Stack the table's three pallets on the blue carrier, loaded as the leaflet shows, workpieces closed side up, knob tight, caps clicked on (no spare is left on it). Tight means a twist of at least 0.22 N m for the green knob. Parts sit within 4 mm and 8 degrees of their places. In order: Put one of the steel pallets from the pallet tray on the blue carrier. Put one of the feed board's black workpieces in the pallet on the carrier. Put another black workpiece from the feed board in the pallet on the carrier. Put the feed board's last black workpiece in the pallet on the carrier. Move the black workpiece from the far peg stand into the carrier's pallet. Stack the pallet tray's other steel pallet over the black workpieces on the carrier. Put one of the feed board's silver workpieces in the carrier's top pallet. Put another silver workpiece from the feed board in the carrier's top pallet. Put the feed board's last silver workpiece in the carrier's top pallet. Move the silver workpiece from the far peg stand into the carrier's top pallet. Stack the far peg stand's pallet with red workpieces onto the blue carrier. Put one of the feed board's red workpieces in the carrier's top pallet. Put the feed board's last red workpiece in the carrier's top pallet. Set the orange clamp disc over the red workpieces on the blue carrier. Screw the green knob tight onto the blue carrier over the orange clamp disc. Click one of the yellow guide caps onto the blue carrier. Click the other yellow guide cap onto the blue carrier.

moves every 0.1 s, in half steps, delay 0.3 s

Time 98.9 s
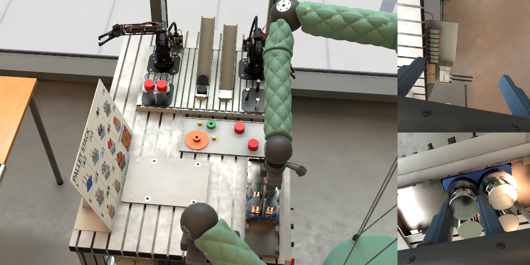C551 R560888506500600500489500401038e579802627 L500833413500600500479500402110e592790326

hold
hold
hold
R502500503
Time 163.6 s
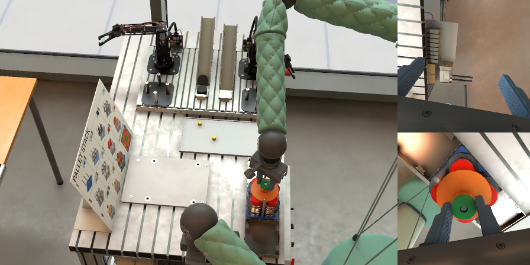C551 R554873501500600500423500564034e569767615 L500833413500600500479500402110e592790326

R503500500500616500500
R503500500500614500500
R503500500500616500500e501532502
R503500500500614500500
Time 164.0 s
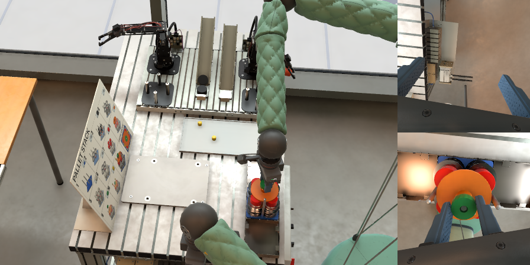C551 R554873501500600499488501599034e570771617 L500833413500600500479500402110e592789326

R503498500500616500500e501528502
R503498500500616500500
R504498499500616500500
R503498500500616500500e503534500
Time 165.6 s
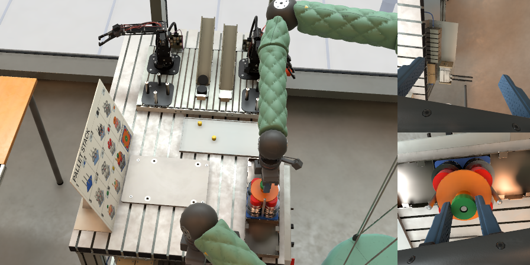C551 R554873500500600501493501400034e575796623 L500833413500600500479500402110e592790326

R503498500498612501500
R503498500498614501500e510540497
R503496500498590501500
R503496500498546501500
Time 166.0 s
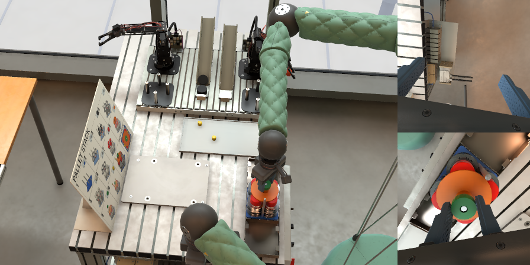C551 R554873500501600501415501447034e578806623 L500833413500600500479500402110e592790326

R503496500498512501500
hold
hold
R504496502498500501514
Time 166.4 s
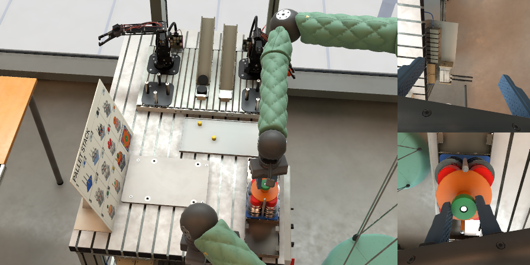C551 R554873501501600500401501484034e579810624 L500833413500600500479500402110e592790326

R504496502498500501510
hold
hold
R501498502
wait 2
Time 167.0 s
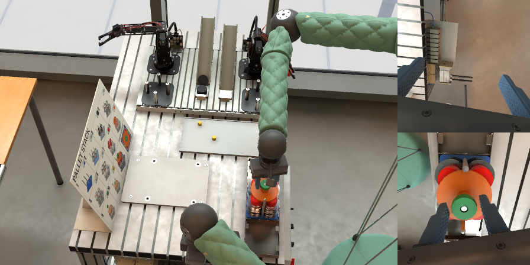C551 R554873501500600499401500485044e580810624 L500833413500600500479500402110e592790326

hold
R503498500500476500500
R504498502501434502500
R502496503501404502500e485464494
R503496500500394500500
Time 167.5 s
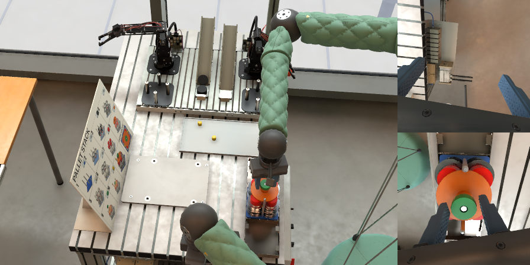C551 R554873501500600499401500485044e580810624 L500833413500600500479500402110e592790326

R503496500500392500500
R503498500500392500500e487466493
R501496502500390500500
R501496502500392500500
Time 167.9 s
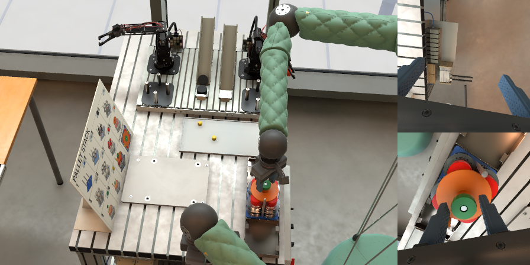C551 R554873500500600500434500425044e577803624 L500833413500600500479500402110e592790326

R504498502500392500500e489470489
R503496500500392500500
R503496500500392500500
R501498502500392500500e489470489
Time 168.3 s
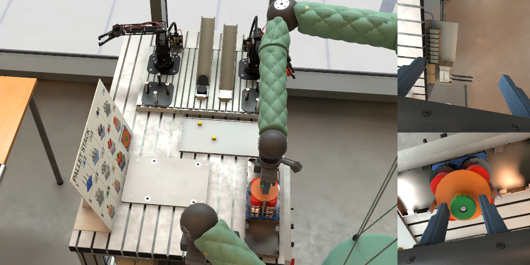C551 R554873500500600500509500400044e575795623 L500833413500600500479500402110e592790326

R502496503500392500500
R501496502501394502500
R504498502501392502500e489476483
R503498500500392500500
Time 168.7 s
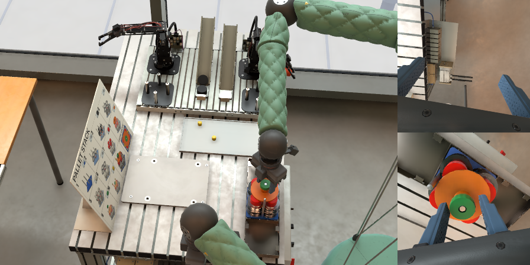C551 R554873500500600500577500436044e573788622 L500833413500600500479500402110e592790326

R501496502500392500500
R502496503500392500500e492478486
R504496502500392500500
R503496500500392500500
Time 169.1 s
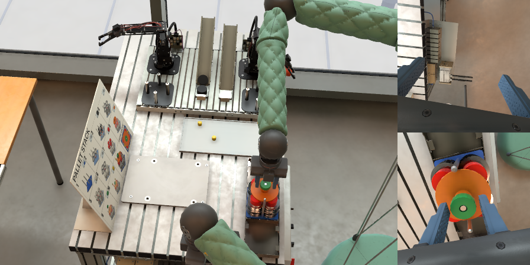C551 R554873500499600500600501500044e572783620 L500833413500600500479500402110e592790326

R503498500500392500500e492478486
R501498502500392500500
R502498503501392502500
R504498502500390500500
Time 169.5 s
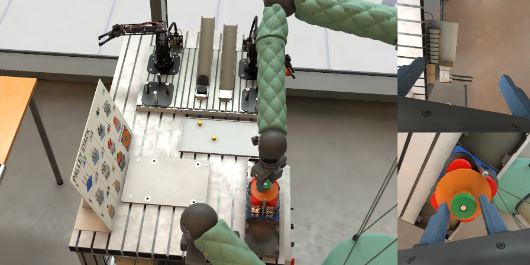C551 R554873500500600500571500571044e571778619 L500833413500600500479500402110e592790326

R501496502500394500500e494482489
R501496502500394500500
R503496500500390500500e493484485
R503498500500392500500
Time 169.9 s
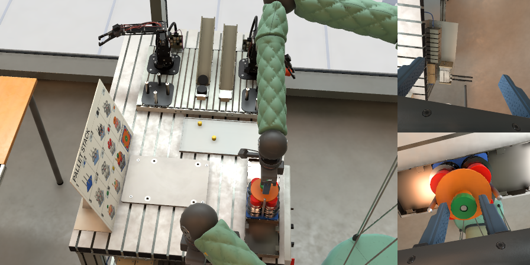C551 R554873501500600500489500599044e570772617 L500833413500600500479500402110e592790326

R501496502498416501500e496490488
R502496503498458501500
hold
hold
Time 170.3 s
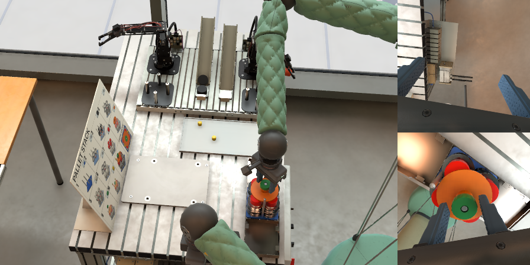C551 R554873500500600500422500563044e569767615 L500833413500600500479500402110e592791326

hold
R503498500500500500460
R503498500500500500460
R503498500500500500460
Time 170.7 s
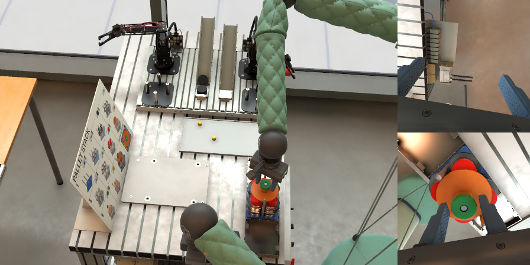C551 R554873501500600499416500554044e569767615 L500833413500600500479500402110e592791326

R503496500500500500461
hold
hold
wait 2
R503498500500510500500
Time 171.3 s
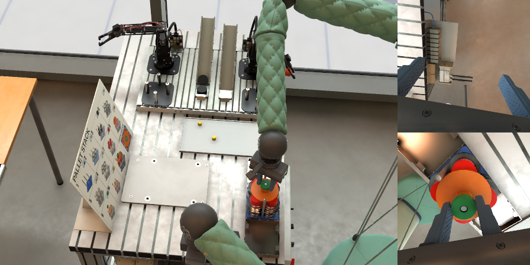C551 R554873501500600500416500554034e569767615 L500833413500600500479500402110e592791326

R503498500500526500500
R503500500500550500500
R503500500500580500500
R503500500500600500500e498526501
R504500502500606500500 Le491500507
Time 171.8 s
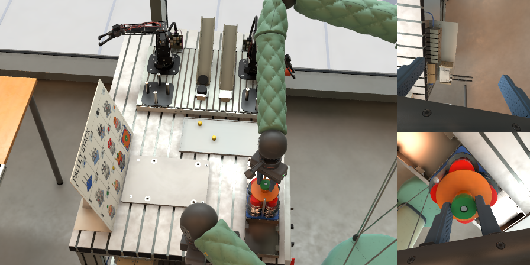C551 R554873501500600500424500564034e569768615 L500833413500600500479500402110e592791326

R503500500500608500500e500528500
R503500500500608500500
R503500500500606500500e500526500
R503500500500608500500
